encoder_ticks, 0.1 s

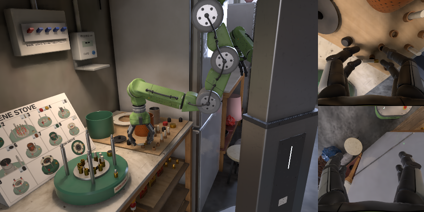R joints 14 -19 81 56 105 165 0, 465 -296 226, 0 0 -100, 0 100 0, 126, tips 18 -74 147, 18 74 147, -18 74 147, -18 -74 147. L joints 51 -23 29 98 133 130 158, 268 423 37, 0 0 -100, -25 -97 0, 52, tips 18 34 146, 18 -34 146, -18 -33 147, -18 33 146. Torso joints 765. Base. Camera -660 726 542, 87 -37 -33, -41 -91 -4
2211,1832,2971,2686,3240,3925,2053,126,18,-74,147,18,74,147,-18,74,147,-18,-74,147,2624,1785,2379,3158,3564,3529,3847,52,18,34,146,18,-34,146,-18,-33,147,-18,33,146,765,0,0,2048

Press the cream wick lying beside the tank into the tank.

2211,1832,2971,2686,3240,3925,2053,126,18,-74,147,18,74,147,-18,74,147,-18,-74,147,2625,1784,2382,3159,3561,3533,3843,52,18,34,147,18,-34,146,-18,-33,147,-18,33,146,765,0,0,2048
